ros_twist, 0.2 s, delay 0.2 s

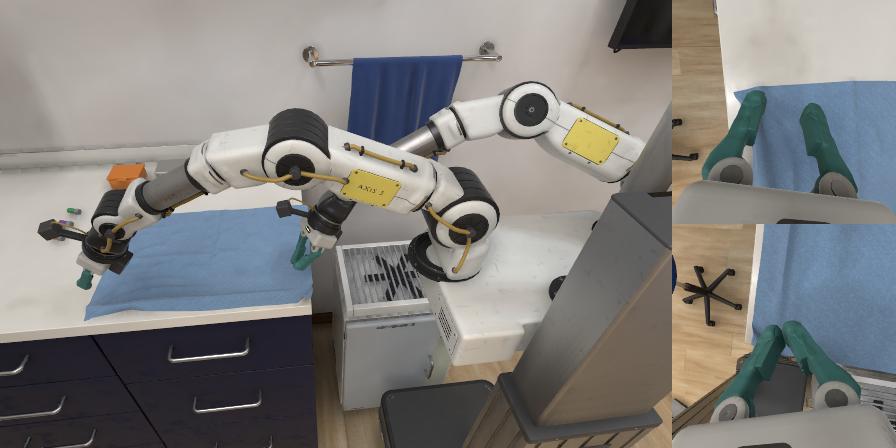R 148 439 966, -19 52 -83, 94 34 0, 0. L 148 825 979, 17 56 -81, 96 -29 0, 30. Camera -406 436 1523, 76 -10 -64, -12 -99 1

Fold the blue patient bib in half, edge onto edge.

right_twist: {linear: {x: 0.180, y: -0.010, z: -0.001}, angular: {x: -0.07, y: -0.16, z: -0.20}}
right_gripper: {position: 0.020}
left_twist: {linear: {x: 0.180, y: 0.001, z: -0.026}, angular: {x: 0.11, y: 0.12, z: 0.00}}
left_gripper: {position: 0.030}
